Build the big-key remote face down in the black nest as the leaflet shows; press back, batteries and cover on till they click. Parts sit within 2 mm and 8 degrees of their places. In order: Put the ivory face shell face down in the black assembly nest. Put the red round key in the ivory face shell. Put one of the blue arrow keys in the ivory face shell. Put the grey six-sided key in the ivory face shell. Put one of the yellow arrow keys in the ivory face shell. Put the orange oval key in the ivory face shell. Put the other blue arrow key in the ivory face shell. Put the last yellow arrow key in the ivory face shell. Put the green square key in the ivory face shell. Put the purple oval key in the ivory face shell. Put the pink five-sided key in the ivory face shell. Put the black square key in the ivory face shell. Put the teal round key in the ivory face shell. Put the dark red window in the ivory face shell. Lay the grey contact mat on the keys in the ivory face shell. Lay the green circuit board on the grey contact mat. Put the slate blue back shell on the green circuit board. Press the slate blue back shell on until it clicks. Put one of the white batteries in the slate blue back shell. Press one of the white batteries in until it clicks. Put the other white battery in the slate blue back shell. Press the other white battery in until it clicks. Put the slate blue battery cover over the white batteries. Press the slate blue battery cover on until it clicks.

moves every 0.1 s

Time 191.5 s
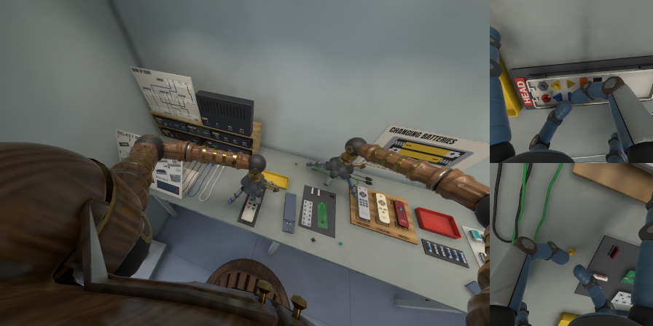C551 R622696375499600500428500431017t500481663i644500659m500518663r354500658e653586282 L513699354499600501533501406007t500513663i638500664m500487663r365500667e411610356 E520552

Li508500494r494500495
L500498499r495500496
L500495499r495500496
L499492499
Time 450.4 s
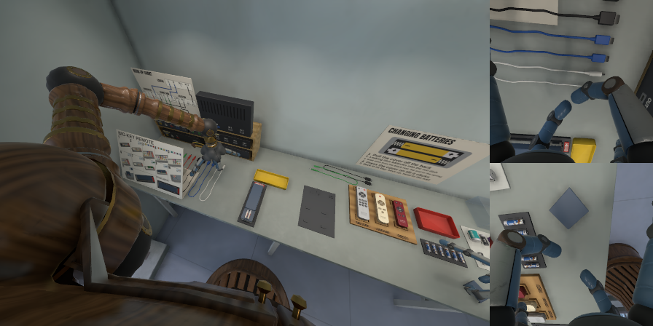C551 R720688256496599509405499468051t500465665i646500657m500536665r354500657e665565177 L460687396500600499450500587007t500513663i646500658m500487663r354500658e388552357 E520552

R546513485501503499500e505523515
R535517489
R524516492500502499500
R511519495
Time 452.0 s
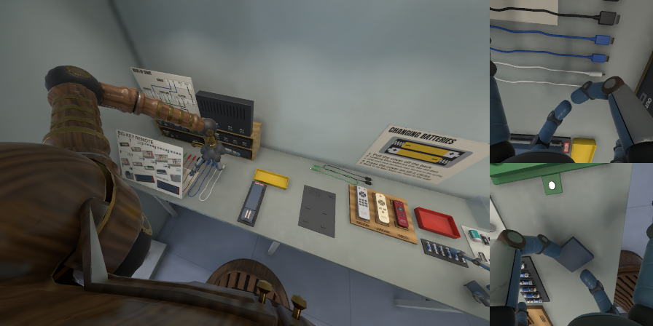C551 R735701251497599510404500471051t500465665i646500657m500536665r354500657e666580185 L460686396500600499450500587007t500513663i646500658m500487663r354500658e388551357 E520552

R497504500500500499500e501500503
R497503500
R498502499
R499501499500499500500
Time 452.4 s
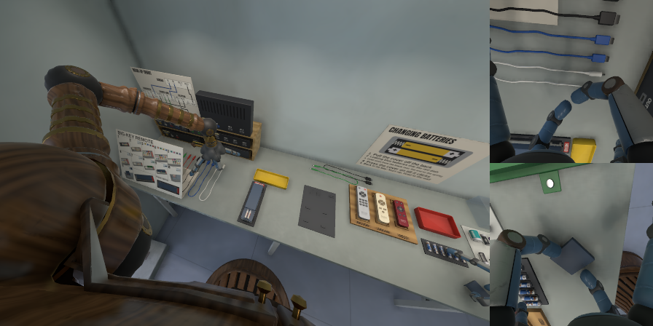C551 R734702251498599510404501471051t500465665i646500657m500536665r354500657e666580185 L460686396500600499450500587007t500513663i646500658m500487663r354500658e388551357 E520552

hold
hold
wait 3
R497498500
hold
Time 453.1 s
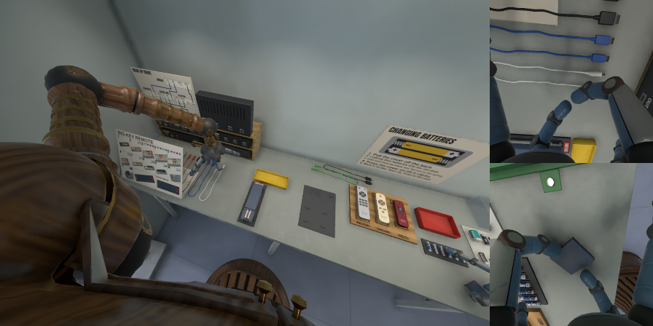C551 R734702251497599510405501470051t500465665i646500657m500536665r354500657e666580185 L460686396500600499450500587007t500513663i646500658m500487663r354500658e388551357 E520552

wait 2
R499499499
R499500499
R499500499
R500500499
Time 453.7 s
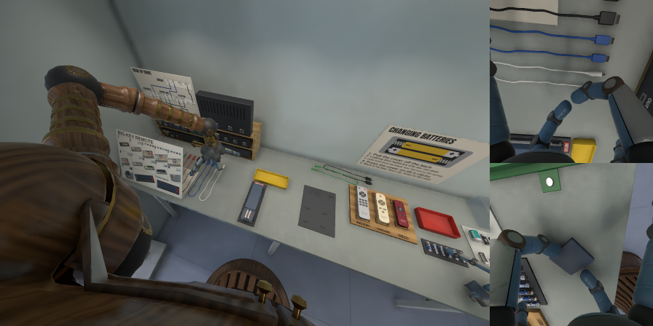C551 R734703251497599510405500470051t500465665i646500657m500536665r354500657e666581185 L460686396500600499450500587007t500513663i646500658m500487663r354500658e388551357 E520552

R500500499
R499501499
R499502499
hold
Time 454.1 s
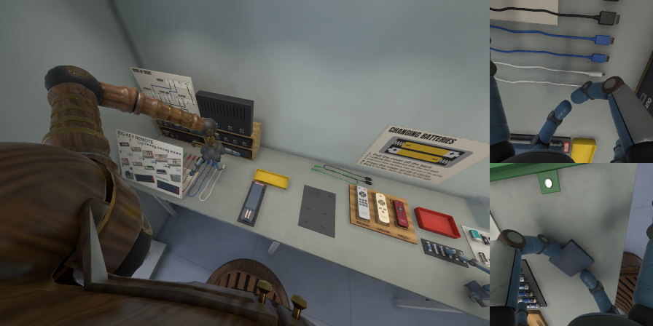C551 R734704251497599510405500470051t500465665i646500657m500536665r354500657e666581186 L460686396500600499450500587007t500513663i646500658m500487663r354500658e388551357 E520552

R499500500
R499500500
hold
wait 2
Rt500502499i498500502m500496499r502500502
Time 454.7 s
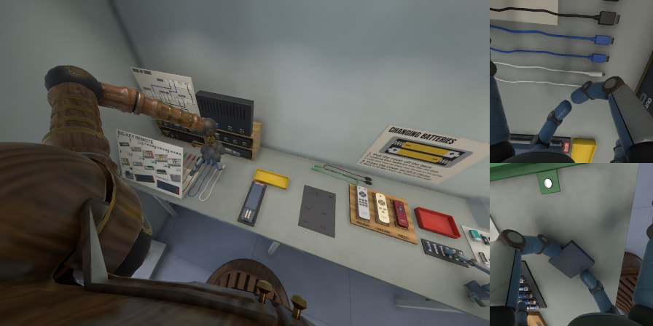C551 R734704251497599510405500470051t500465665i646500657m500536665r354500657e666582186 L460686396500600499450500587007t500513663i646500658m500487663r354500658e388551357 E520552

R499500499i494500505r504500504
Ri493500506r505500505
Ri492500506r507500506
R498501500i493500505
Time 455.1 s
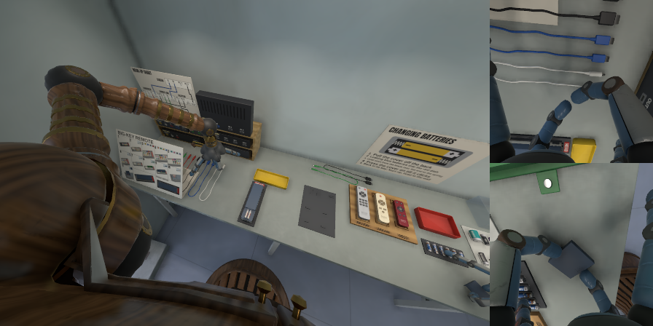C551 R734704251497599510405501470049t500465665i638500664m500535665r360500663e666582186 L460686396500600499450500587007t500513663i646500658m500487663r354500658e388551357 E520552

Ri495500504r502500502
Rm500498499r502500502
R499500499
Rt500502499i498500501r501500500
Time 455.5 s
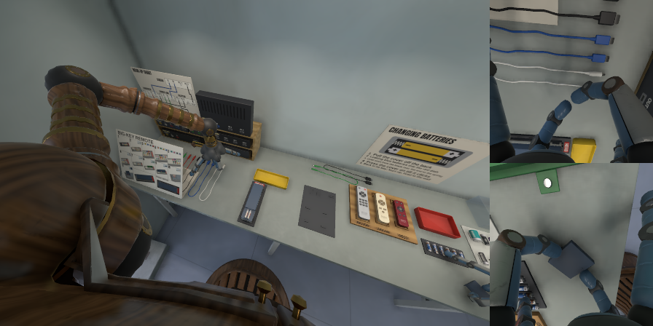C551 R734704251497599510405501470049t500465664i635500666m500534664r363500665e666582186 L460686396500600499450500587007t500513663i646500658m500487663r354500658e388551357 E520552

hold
hold
hold
R499499500
R499498500
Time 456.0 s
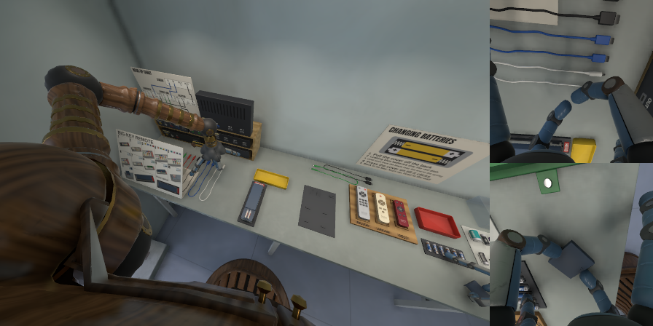C551 R734704251497599510405500470049t500465664i633500667m500535664r368500669e666582186 L460686396500600499450500587007t500513663i646500658m500487663r354500658e388551357 E520552

R499496499
R499495499r493500495
R499493500m500498499
R498491500
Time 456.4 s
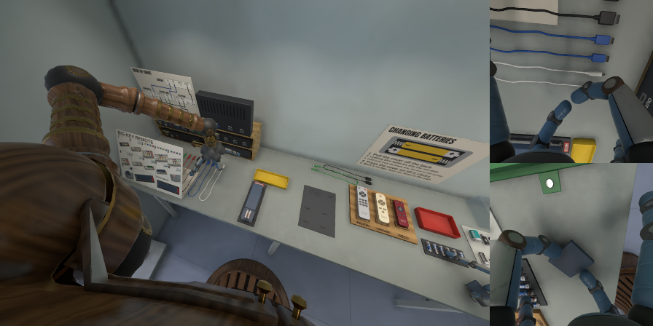C551 R734702251498599510405501470048t500466664i633500667m500534664r363500665e666581185 L460686396500600499450500587007t500513663i646500658m500487663r354500658e388551357 E520552

R499490499
R499490499e502493501
R499490500e502492502
R499490500
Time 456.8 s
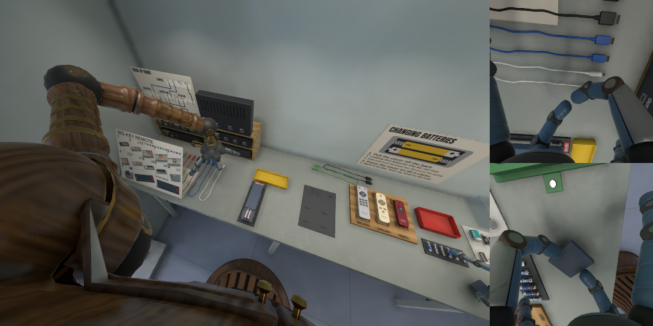C551 R734698251498599510405501470048t500466664i633500667m500534664r361500664e666578184 L460686396500600499450500587007t500513663i646500658m500487663r354500658e388551357 E520552

R499492499
hold
hold
hold
R493492501500501500500t500502499m500498499
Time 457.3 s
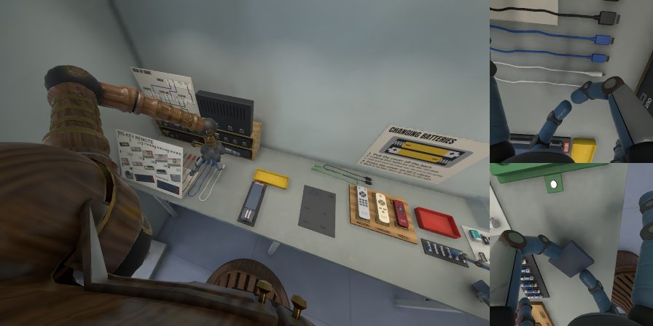C551 R734697251497599510405501470048t500466664i633500667m500534664r361500664e666577184 L460686396500600499450500587007t500513663i646500658m500487663r354500658e388551357 E520552

R487485503500502500500i499500501r501500500
R480480505500504500500
R475480508500505500500e498480491
R471486509500508500500i499500501e498481492
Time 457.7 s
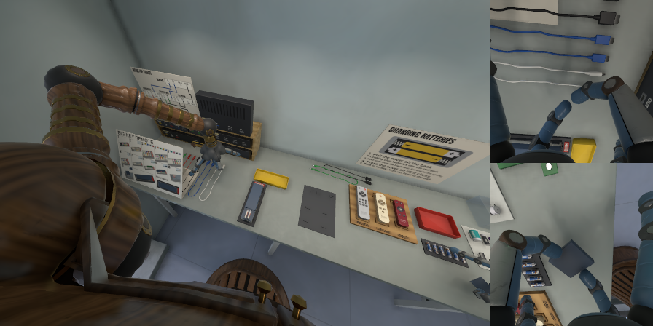C551 R727690253499600510403501475048t500466664i633500668m500534664r367500668e665569179 L460686396500600499450501587007t500513663i646500658m500487663r354500658e388551357 E520552

R468492510500511500500e498483494
R465495512501512501500e499487496
R465495512501513501500
R463496511500513501500
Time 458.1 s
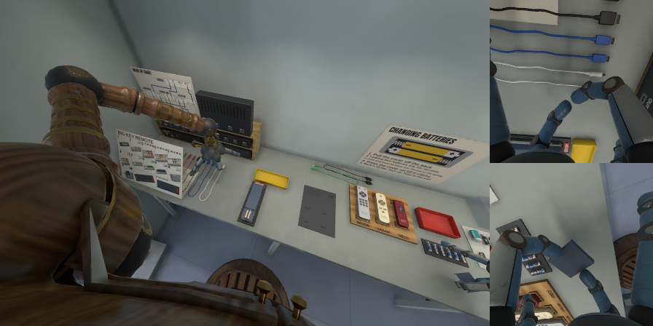C551 R712688258500599510400501494048t500466664i632500668m500534664r368500669e664562176 L460686396500600499450501587007t500513663i646500658m500487663r354500658e388551357 E520552

R462494512500513500500
R461496512500512501500e501489503
R460497512500512501500
R460496513500513501500
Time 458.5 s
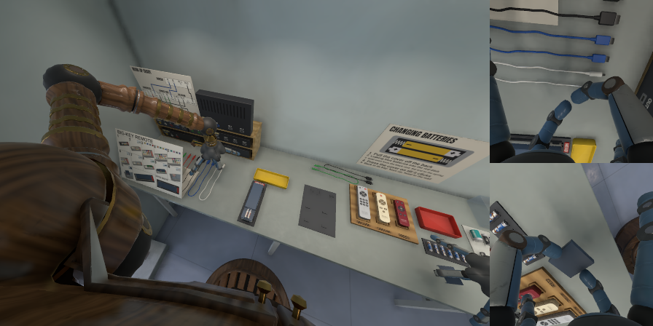C551 R696685264503599510401501513048t500466664i632500668m500534664r368500669e664556176 L460685396500600499450500587007t500513663i646500658m500487663r354500658e388550357 E520552

R459497512500513501500
R459497512500512500500
R458497513500512500500e504501508
R458498514500513501500e504504509
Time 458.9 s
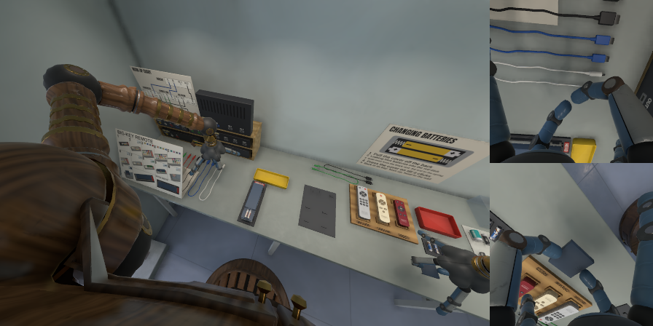C551 R678685269505599509405501532048t500466664i632500668m500534664r368500669e665557177 L460686396500600499450501587007t500513663i646500658m500487663r354500658e388551357 E520552

R458499514500513501500
R457499514500512501500
R458497513500512500500
R458500513500513500500
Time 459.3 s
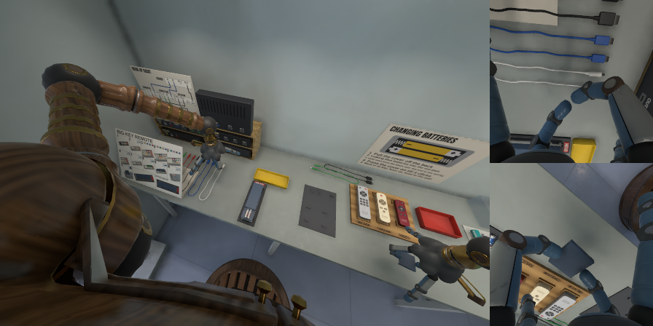C551 R660684275506599508413501550048t500466664i632500668m500534664r368500669e666560180 L460685396500600499450500587007t500513663i646500658m500487663r354500658e388550357 E520552

R459499514500513500500
R459499514500512500500
R459500513500512501500
R460500512500512501500
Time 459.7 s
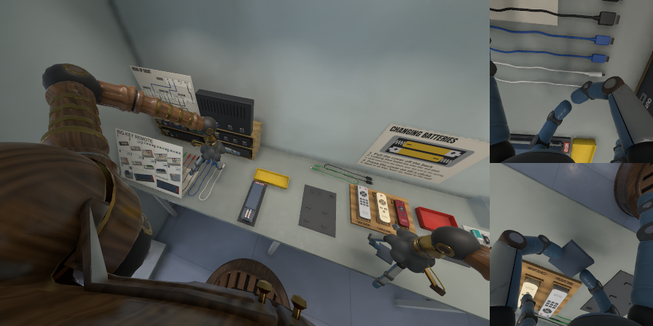C551 R642684282507599507425501566048t500466664i632500668m500534664r368500669e668571187 L460685396500600499450500587007t500513663i646500658m500487663r354500658e388550357 E520552

R461499512500512500500
R460499512500512500500
R460500512500512500500
R460500512500511500500
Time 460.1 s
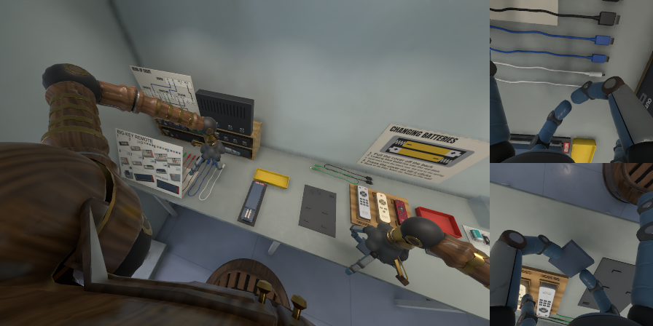C551 R625684287508599506439501579048t500466664i632500668m500534664r368500669e669583197 L460685396500600499450500587007t500513663i646500658m500487663r354500658e388550357 E520552

R460499513500511500500
R460499513500511500500
R460499513500511500500
R461500513500511500500
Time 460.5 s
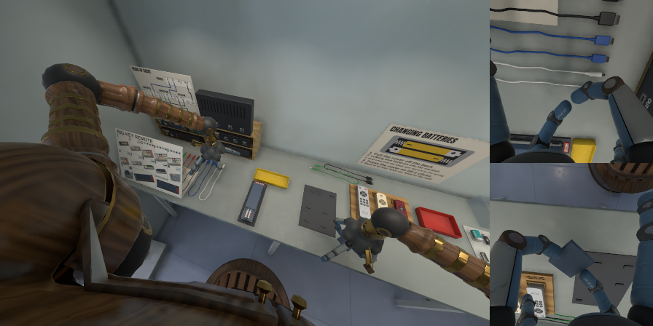C551 R608683293509599504454501589048t500466664i632500668m500534664r368500669e668597212 L460685396500600499450500587007t500513663i646500658m500487663r354500658e388550356 E520552

R461500512500511500500
R461499512500511500500
R461499512500511500500
R461500512500511500500
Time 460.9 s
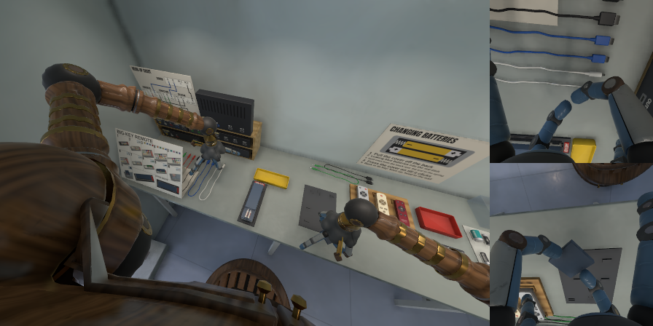C551 R591683299510599502470501595048t500466664i632500668m500534664r368500669e663611229 L460685396500600499450501587007t500513663i646500658m500487663r354500658e388550356 E520552

R461501511500511500500e481520543
R461500512500511500500e486503551
R461500512500511500500e488493557
R461500512500511500500e486492558
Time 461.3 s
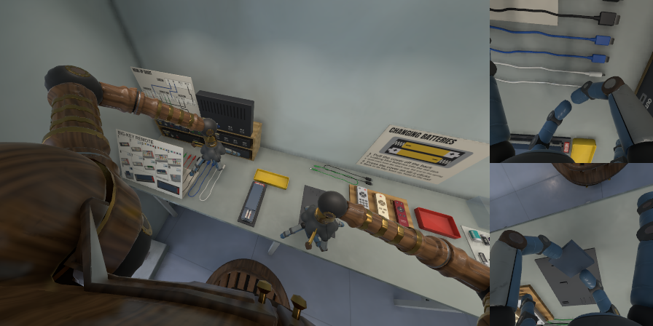C551 R574685304511599500487501599048t500466664i632500668m500534664r368500669e656617250 L460687396500600499450501587007t500513663i646500658m500487663r354500658e388551357 E520552

R461500512501511501500e482498551
R462499511501511501500e479498548
R462499511500511501500e478492550
R462499512500511501500e475492547
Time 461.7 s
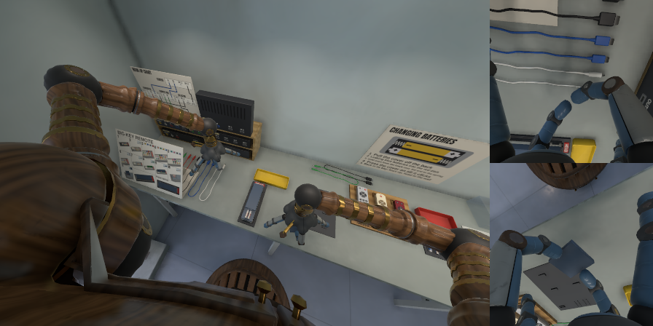C551 R557685310511599498504501600048t500466664i632500668m500534664r368500669e646614273 L460686395500600499450501587007t500513663i646500658m500487663r354500658e388551356 E520552

R462500512500511501500e471502538
R462500511501511501500e471499537
R462500512501511501500e470498535
R462500512501510501500e467505529
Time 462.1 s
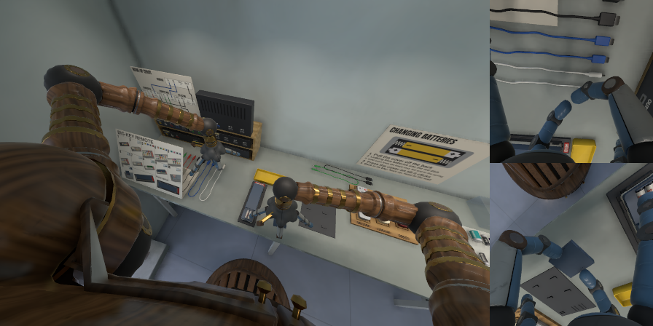C552 R540685315510599497522501598048t500466664i632500668m500534664r368500669e633614291 L460686395500600499450501587007t500513663i646500658m500487663r354500658e388551356 E520552

R462500512501508501500e465511523
R461501512500505501500e464508524
R460502512500503500500e464491532
R461504511501502500500e464489530
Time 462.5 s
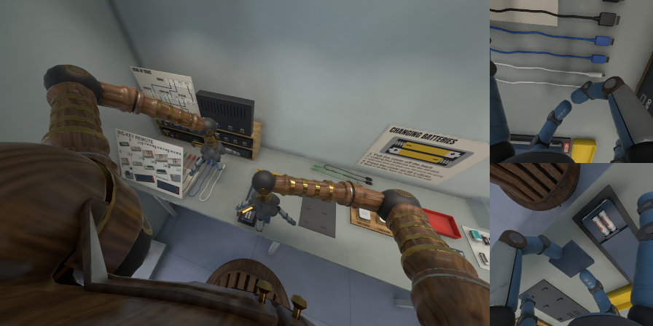C552 R522686321510599495531501595048t500467664i632500668m500534664r368500669e617615303 L460686395500600499450501587007t500513663i646500658m500487663r354500658e388551356 E520552

R463504511502502501500e466498521
R469507509501502501500e472505513
R477508507501501501500e478505508
R485510505e485505503
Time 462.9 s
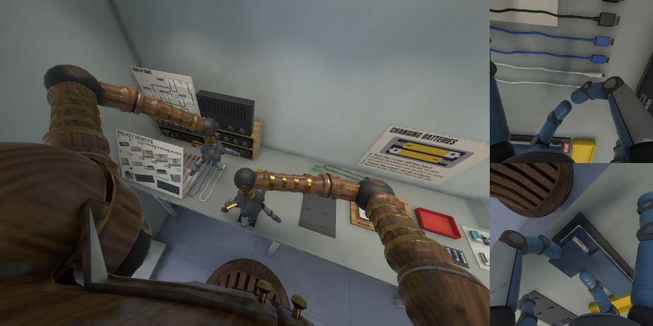C552 R509689326511599495534501594048t500467664i632500668m500534664r368500669e604616310 L460686395500600499450501587007t500513663i646500658m500487663r354500658e389551356 E520552

R491511503e491505501
R496507501e496503500
hold
hold
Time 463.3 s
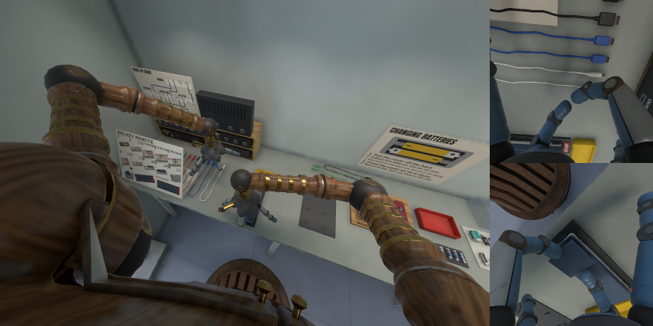C552 R506692327510599496534500594048t500467664i632500668m500534664r368500669e601617311 L460686395500600499450501587007t500513663i646500658m500487663r354500658e389551356 E520552

hold
hold
hold
R502500498
hold
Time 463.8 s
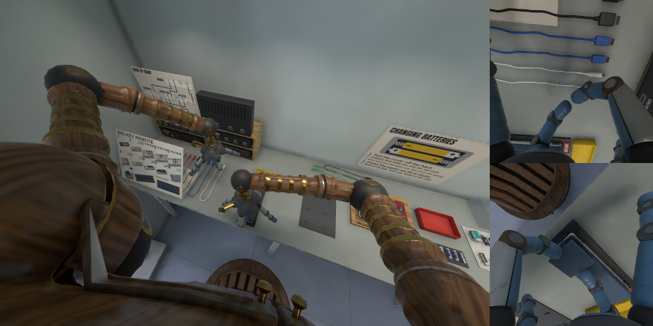C552 R506692327510599496534500594048t500467664i632500668m500534664r368500669e602617310 L460686395500600499450501587007t500513663i646500658m500487663r354500658e389551356 E520552

hold
R501499499
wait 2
R501500499
R501501499
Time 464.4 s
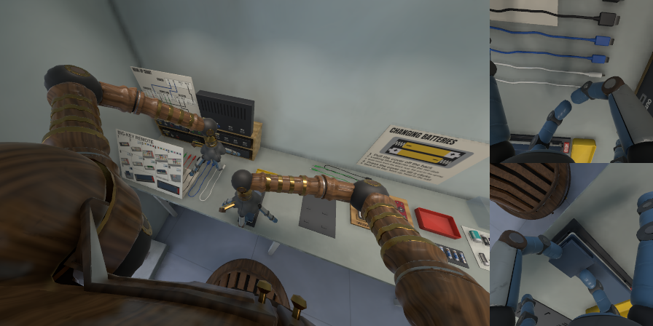C552 R506693327510599496534500594048t500467664i632500668m500534664r368500669e602617310 L460686395500600499450501587007t500513663i646500658m500487663r354500658e389551356 E520552

R500502498
R500502498
R501502499
R501502499
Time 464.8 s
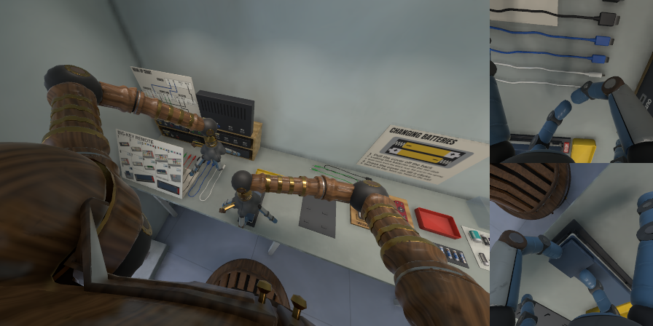C552 R506694327510599496534500594048t500466664i632500668m500534664r368500669e602618310 L460686395500600499450501587007t500513663i646500658m500487663r354500658e389551356 E520552

hold
R501501499
R501502499
hold
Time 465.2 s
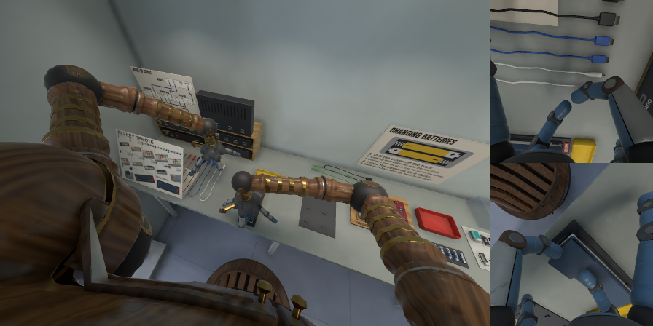C552 R506695327510599496534500594048t500467664i632500668m500534664r368500669e602618310 L460686395500600499450501587007t500513663i646500658m500487663r354500658e389551356 E520552

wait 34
R500500499
R500501498
hold
R500501499
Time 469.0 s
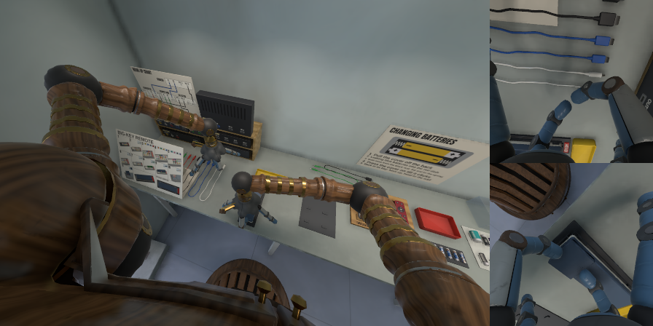C552 R506695326510599496534500594047t500467664i632500668m500533664r368500669e602619309 L460686395500600499450501587007t500513663i646500658m500487663r354500658e389551356 E520552

R501501499
R501501499m500498499
hold
Rt500502498m500497498
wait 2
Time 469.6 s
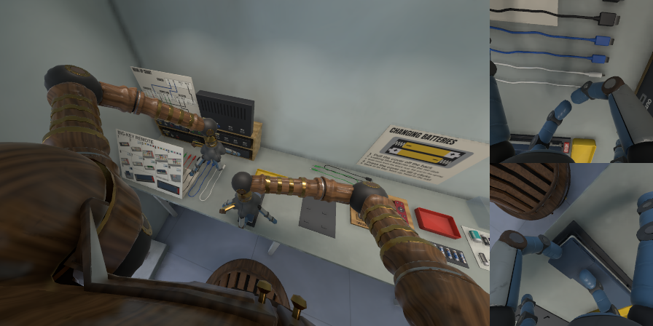C552 R506695327510599496534500594047t500466663i632500668m500533663r368500669e602619309 L460686395500600499450501587007t500513663i646500658m500487663r354500658e389551356 E520552

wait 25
R500499499m500498499r495500496
Rt500501500m500499500r498500499
R501498499t500500501m500501500r499500500
R501497498t500498502m500501501
R501496499m500502503
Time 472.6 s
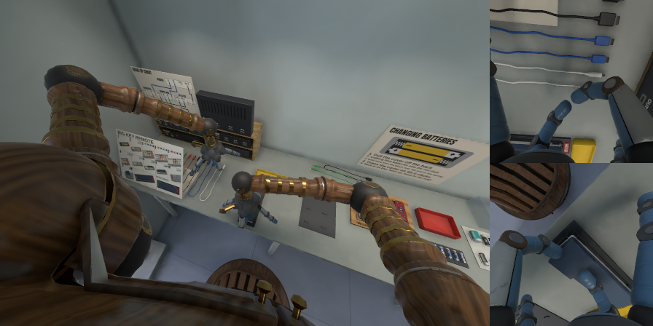C552 R506695326510599496534500594048t500466664i632500668m500534663r367500669e602619309 L460686395500600499450501587007t500513663i646500658m500487663r354500658e389551356 E520552

R500495499t500497504m500503504
R501495499501501502500i502500498m500503504r497500498
R501495498502501505500t500502499i514500489m500497497r486500488
R501496498502500505500t500507495m500495496
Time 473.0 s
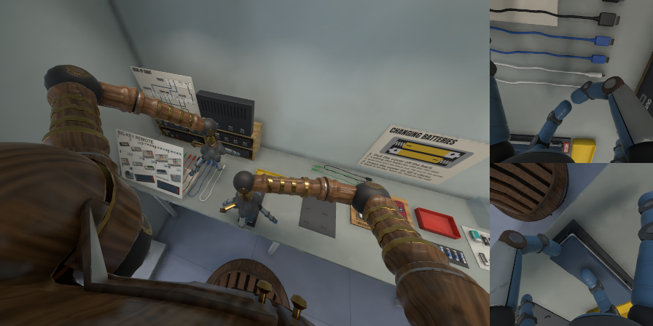C552 R506693326506600498535500594053t500464667i635500666m500536667r365500667e604619308 L460686395500600499450501587007t500513663i646500658m500487663r354500658e389551356 E520552

R501497499501500504500t500509495m500493496
R501497499501500504500t500510498m500490499
R501497499501500503500t500506500m500487500e507498497
Rm500488500e504497500
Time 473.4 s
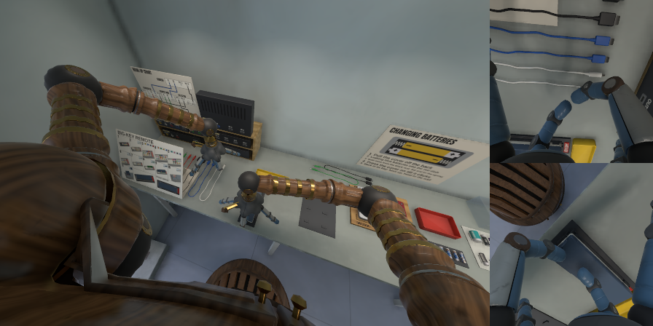C552 R506692327501600499534500594031t500475663i646500658m500526663r360500663e608619306 L460687395500600499450501587007t500513663i646500658m500487663r354500658e389551356 E520552

Rt500502500m500487500
Rt500505500m500494499
Rt500511500m500494499
Rt500502499i499500501m500497498r495500495
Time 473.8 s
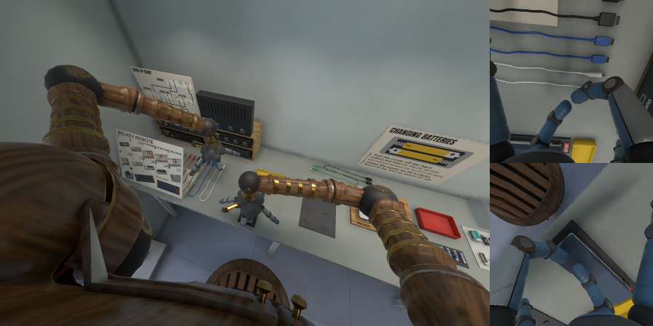C552 R506692327501600499534500594015t500480663i646500658m500515663r360500663e608619306 L460686395500600499450501587007t500513663i646500658m500487663r354500658e389551356 E520552

Rt500501499i494500505m500495498r497500498
Rt500504500i501500500m500498500r494500495
Rt500503500i501500499m500499500
Rt500503499i498500502m500499499r499500499
